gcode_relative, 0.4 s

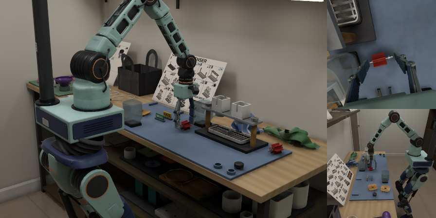R 510 14 45, 0 0 -100, -100 -7 0, 82. Base. Camera -706 -1271 669, 62 73 -30, 76 -64 1

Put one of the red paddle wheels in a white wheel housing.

G91 G1 X-0.5 Y-0.2 Z-6.0
